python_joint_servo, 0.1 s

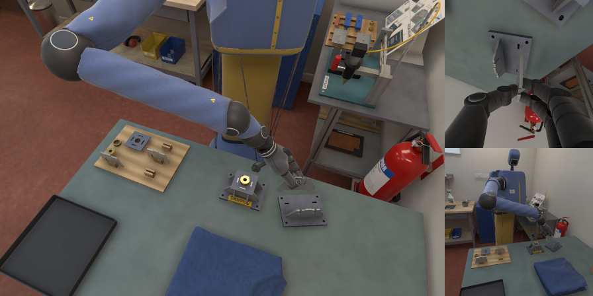R joints 86 31 -108 114 -34 -9 -24, 662 123 144, 9 61 -78, -98 -9 -19, 0, tips 0 -11 176, 15 10 178, -15 10 178. Torso joints 838. Camera 1109 -110 941, -58 -2 -81, -4 100 0
arm.servo_j([1.503, 0.547, -1.890, 1.994, -0.590, -0.163, -0.425])
arm.gripper.move(0.000)
arm.move_thumb(0.000, -0.011, 0.176)
arm.move_index(0.015, 0.010, 0.178)
arm.move_middle(-0.015, 0.010, 0.178)
torso.move(0.838)

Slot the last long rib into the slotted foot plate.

arm.servo_j([1.470, 0.491, -1.907, 1.929, -0.552, -0.179, -0.475])
arm.move_thumb(0.000, 0.014, 0.162)
arm.move_index(0.015, -0.010, 0.168)
arm.move_middle(-0.015, -0.011, 0.168)
torso.move(0.836)
